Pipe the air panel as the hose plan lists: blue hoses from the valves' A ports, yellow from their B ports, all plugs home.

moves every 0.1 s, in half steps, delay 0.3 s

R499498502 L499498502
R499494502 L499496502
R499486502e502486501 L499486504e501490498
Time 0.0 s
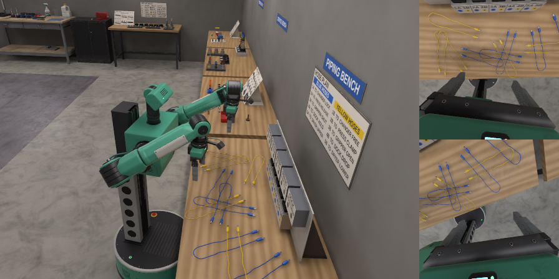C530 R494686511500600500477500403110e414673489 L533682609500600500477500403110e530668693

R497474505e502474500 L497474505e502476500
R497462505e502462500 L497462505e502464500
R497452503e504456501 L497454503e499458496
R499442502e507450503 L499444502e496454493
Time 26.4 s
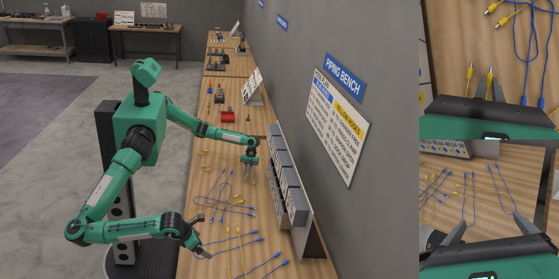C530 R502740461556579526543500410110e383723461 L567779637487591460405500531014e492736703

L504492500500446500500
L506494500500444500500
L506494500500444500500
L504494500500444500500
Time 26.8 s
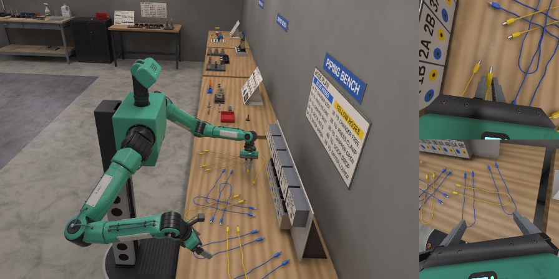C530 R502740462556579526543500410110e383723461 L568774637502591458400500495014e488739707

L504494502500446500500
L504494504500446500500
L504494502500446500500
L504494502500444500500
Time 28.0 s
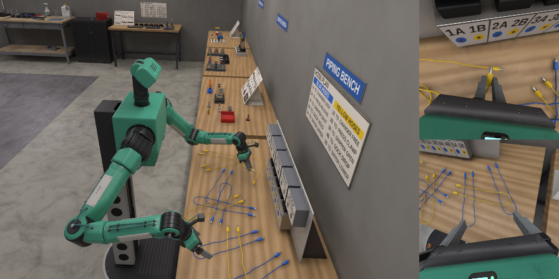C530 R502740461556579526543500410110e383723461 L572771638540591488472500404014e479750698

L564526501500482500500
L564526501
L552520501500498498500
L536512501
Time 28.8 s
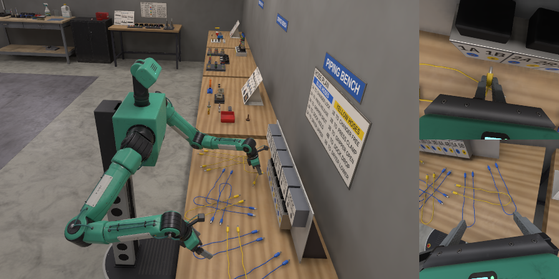C530 R502740461556579526543500410110e383723461 L589778638542591499498500400014e488748686

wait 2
L502498500
L506500500
L508500502
L508498502
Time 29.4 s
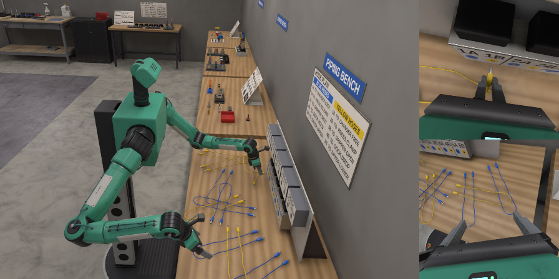C530 R502741461556579526543500410110e383723461 L589778638542591499498500400014e489748685

L510496502
L510498500
L510498502
L508498502
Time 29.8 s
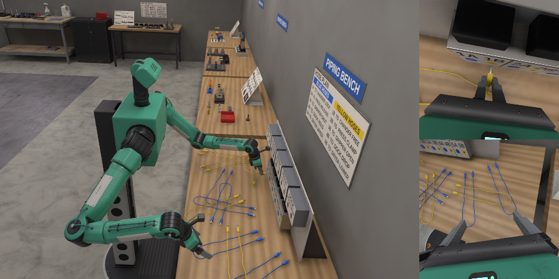C530 R502741461556579526543500410110e383723461 L592778638542591499498500400014e490747684

L508498502
L510498502
L510498502
L512498502
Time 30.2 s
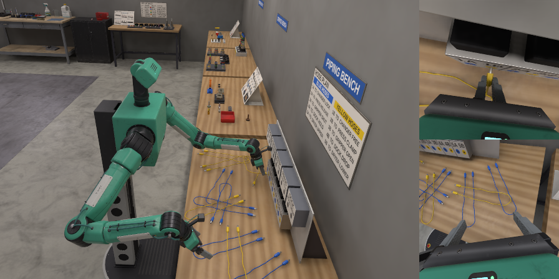C530 R502740461556579526543500410110e383723461 L594778638542591499498500400014e491746683

L512498502
L514498502
L516498502
L518498502
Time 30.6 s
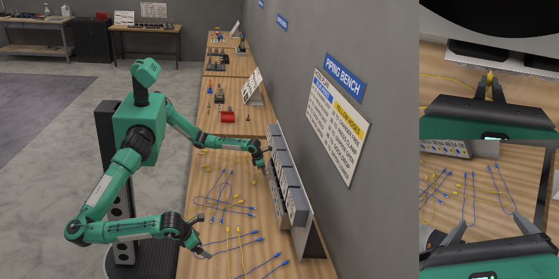C530 R502740461556579526543500410110e383723461 L596778638541591499498500400014e493745682

L518498502
L500500502500500498500
hold
hold
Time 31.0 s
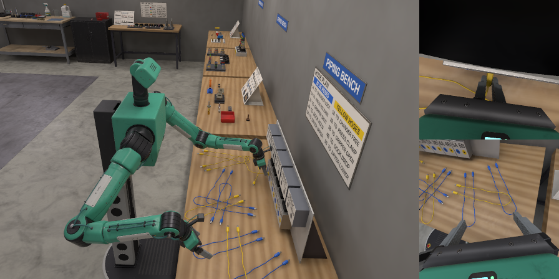C530 R501740461556579526543500410110e383723461 L597778638540591499498500400014e494744681

L500498502
hold
hold
L498498502
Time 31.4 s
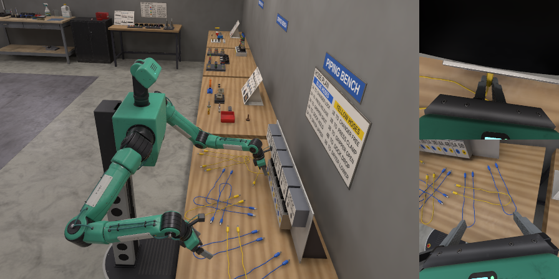C530 R502740461556579526543500410110e383723461 L597778638541591499498500400014e494745682

hold
hold
hold
L498498502500500500519
hold
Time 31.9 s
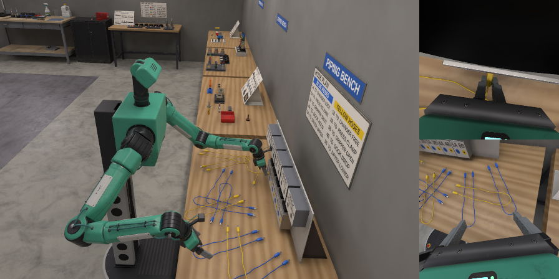C530 R502741461556579526543500410110e383723461 L597778638541591499498500400014e494745682

hold
hold
L496498502
L486490502500500498500
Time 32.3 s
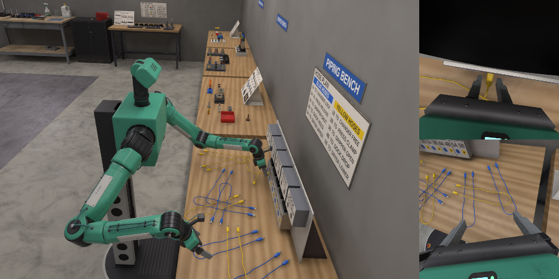C530 R502741461556579526543500410110e383723461 L597778638541591499498500400033e494745682

L472482502
L454470505
L438462507500496500500
L428462515500480500500
L424466523500464500500
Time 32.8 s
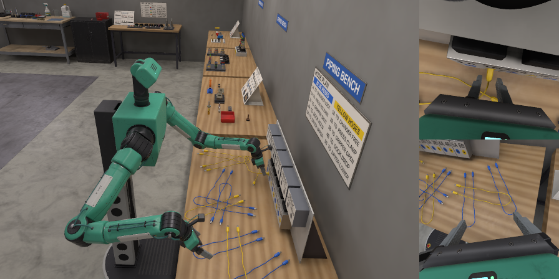C530 R502741461556579526543500410110e383723461 L592775638542591499498500400033e491747685

L431476531500454500500
L439486533500448500500
L443492533500444500500
L443496533500444500500
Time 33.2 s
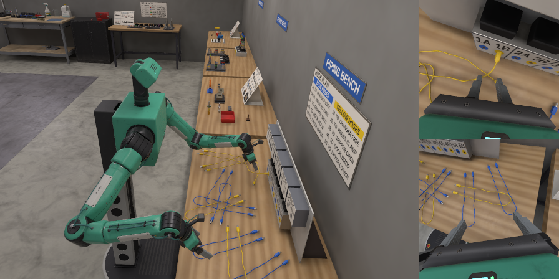C530 R502740461556579526543500410110e383723461 L577768642542591508520500402033e483752687

L443498533500444502500
L443500531500446502500e478518484
L446502529500450500500e476520478
L456502523500458498500e455538421
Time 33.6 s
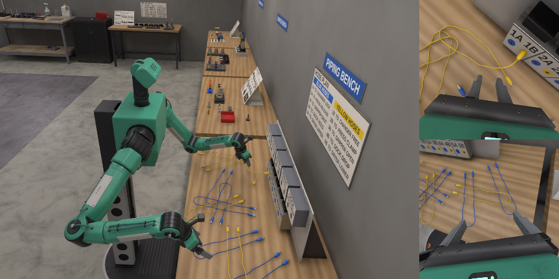C530 R502740461556579526543500410110e383723461 L563767649534591525560500420033e477757684

L458506521500462500500e436548359
L452518523502460502500e436538369
L452526523502460502500e448522409
L460528523502466500500e459512433
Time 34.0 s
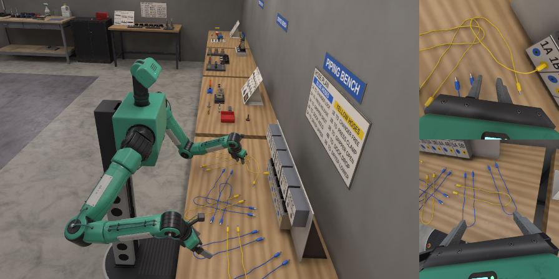C530 R502740462556579526543500410110e383723461 L555767653526591532580499439033e468764668

L470528519502472500500e465506445
L478528512502480500500e473504456
L486524506502490500500e481502470
L492514502500496500500
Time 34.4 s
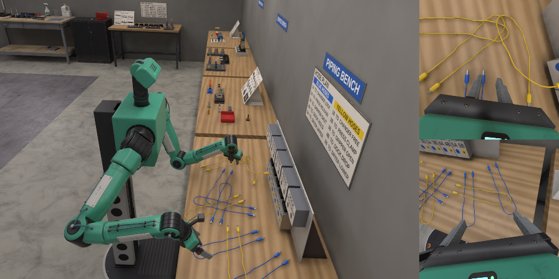C530 R502740462556579526543500410110e383723461 L546774657516591539593500463033e458768652

L496504500
hold
hold
hold
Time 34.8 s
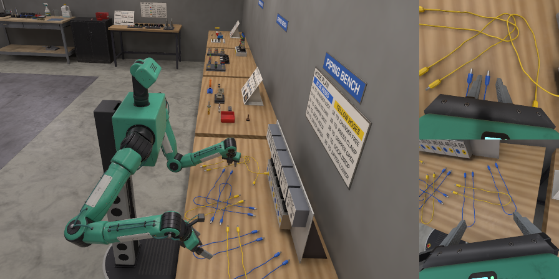C530 R502741461556579526543500410110e383723461 L545777658514591539594500466033e455768648

hold
hold
L500500502
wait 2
L498500502
L496510500500498500500
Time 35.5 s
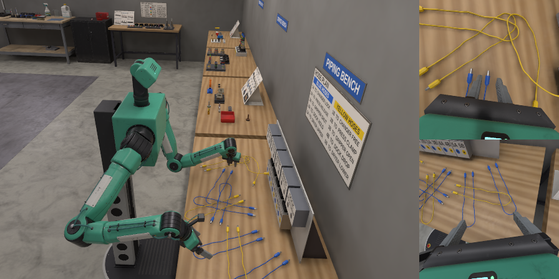C530 R502741461556579526543500410110e383723461 L545777658514591539594500466033e455768649

L496524498
L494538498500498500500
L494544498
L496544498500498500500
L496538498
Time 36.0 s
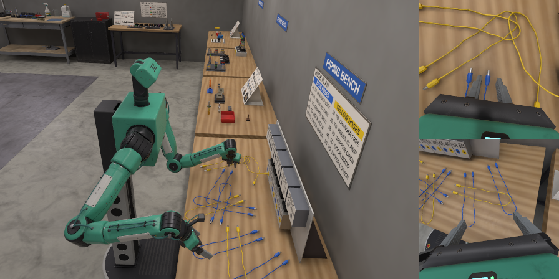C530 R502741461556579526543500410110e383723461 L545781657514591540594500467033e453769648

L496528500
L498520500
hold
hold
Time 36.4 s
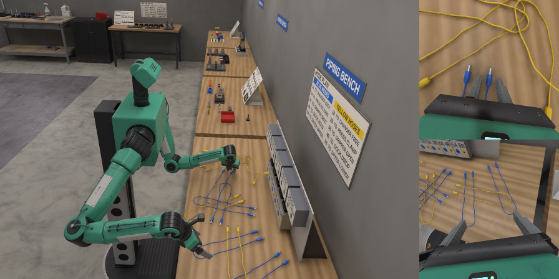C530 R502741461556579526543500410110e383723461 L544790656513591540595501468033e450770648

hold
L498502502500500500467
hold
L498502502
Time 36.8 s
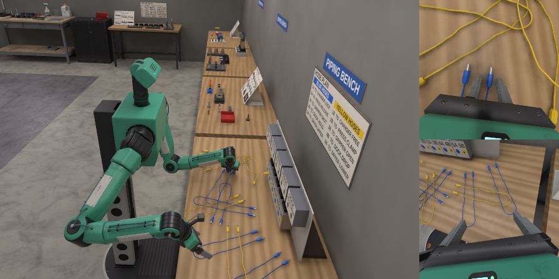C530 R502740461556579526543500410110e383723461 L544791656513591540595500468032e449770647

hold
L498494500
L498478498
L498454494
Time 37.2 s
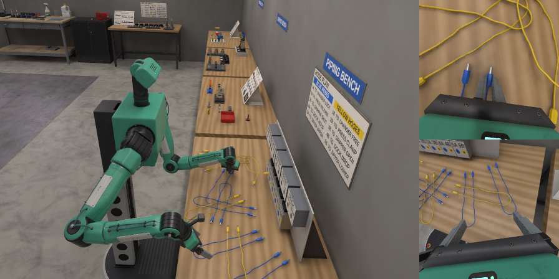C530 R502741461556579526543500410110e383723461 L544791656513591540595500468013e449770647

L496430492500502500500e524492498
L504420490500512500500e532492505
L522420492500530500500
L536432495500544500500
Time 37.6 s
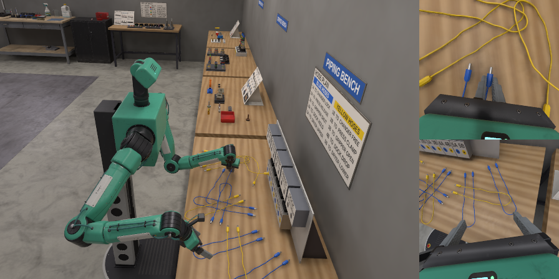C530 R502740461556579526543500410110e383723461 L544783655514591540595500467013e452769647

L542452497500552500500
L544470497500556500500
L544486499500556500500
L542496497498556500500
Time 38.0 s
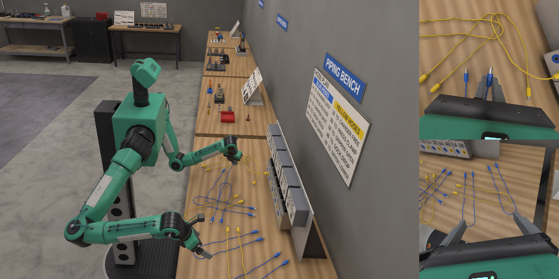C530 R502741461556579526543500410110e383723461 L551769653524591535581500442013e460767652

L542498495498554500500
L542500495498554498500e521492548
L542504495500556498500
L542508497500556500500
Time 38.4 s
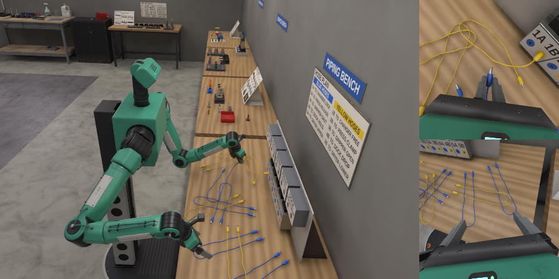C530 R502740462556579526543500410110e383723461 L560767652536591522551501414013e464766660

L542514495498554500500
L550522495498544500500
L568530497498530498500
L574532497500516498500
